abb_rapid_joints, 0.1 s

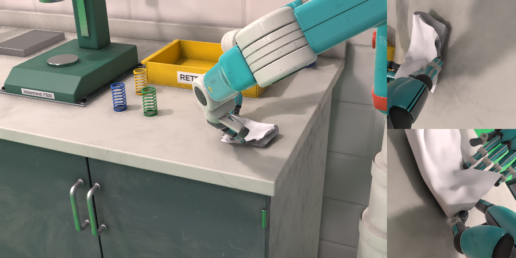R joints 61 16 -83 65 82 -56 -47, 351 -2 851, 0 -19 -98, 2 98 -19, 0, tips 21 55 57, 18 96 63, 3 27 42, -7 24 39, -14 25 36. L joints 74 53 -109 95 93 -32 -70, 328 152 860, 29 17 -94, 12 97 21, 19, tips 37 -69 49, 18 -96 63, 4 -99 70, -11 -97 63, -26 -82 55. Torso joints 428. Camera 6 912 1324, 39 -80 -45, -91 -42 -4
T_ROB_R: MoveAbsJ [60.9,16.2,-82.8,65.1,81.6,-55.7,-46.6], vmax, fine, tool0;
T_ROB_R: g_MoveTo 0.0;
T_ROB_R: Set_thumb [20.5,54.8,57.5];
T_ROB_R: Set_index [17.8,95.7,63.0];
T_ROB_R: Set_middle [3.3,26.6,42.1];
T_ROB_R: Set_ring [-6.8,24.5,38.7];
T_ROB_R: Set_little [-14.3,24.8,36.0];
T_ROB_L: MoveAbsJ [74.3,53.1,-108.6,94.5,93.2,-32.5,-69.8], vmax, fine, tool0;
T_ROB_L: g_MoveTo 18.9;
T_ROB_L: Set_thumb [36.9,-68.6,48.9];
T_ROB_L: Set_index [17.9,-95.5,63.0];
T_ROB_L: Set_middle [4.0,-99.3,69.5];
T_ROB_L: Set_ring [-11.4,-96.7,63.3];
T_ROB_L: Set_little [-26.4,-81.9,55.4];
Set_torso [427.6];

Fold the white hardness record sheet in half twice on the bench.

T_ROB_R: MoveAbsJ [61.0,15.8,-83.4,64.9,80.7,-55.9,-45.8], vmax, fine, tool0;
T_ROB_R: Set_thumb [20.4,54.4,57.1];
T_ROB_R: Set_index [16.8,91.6,66.8];
T_ROB_R: Set_middle [3.3,26.8,41.7];
T_ROB_R: Set_ring [-6.1,24.2,39.2];
T_ROB_R: Set_little [-13.6,24.0,36.4];
T_ROB_L: MoveAbsJ [77.2,57.3,-109.9,100.8,85.2,-32.7,-56.6], vmax, fine, tool0;
T_ROB_L: g_MoveTo 18.6;
T_ROB_L: Set_thumb [36.7,-68.6,49.1];
T_ROB_L: Set_index [17.5,-94.8,64.0];
T_ROB_L: Set_middle [3.5,-99.4,68.9];
T_ROB_L: Set_ring [-11.4,-96.6,63.7];
T_ROB_L: Set_little [-26.7,-81.7,56.0];
